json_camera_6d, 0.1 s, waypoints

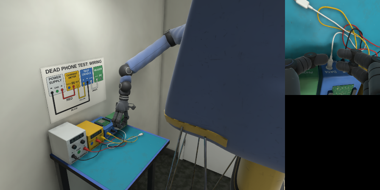R -141 205 1130, -13 99 11, -41 5 -91, 16, tips 0 -20 158, 15 19 160, -15 19 160. Camera 660, 1 -93 -35
{"arm": {"position": [-0.141, 0.205, 1.130], "rotation": [0.905, 0.162, -0.393, -0.405, 0.053, -0.913], "gripper": 0.016, "thumb": [0.000, -0.020, 0.158], "index": [0.015, 0.019, 0.160], "middle": [-0.015, 0.019, 0.160]}}

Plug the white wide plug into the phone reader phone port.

{"arm": {"position": [-0.137, 0.204, 1.127], "rotation": [0.886, 0.174, -0.430, -0.443, 0.045, -0.895], "gripper": 0.022, "thumb": [0.000, -0.023, 0.158], "index": [0.015, 0.022, 0.160], "middle": [-0.015, 0.023, 0.160]}}
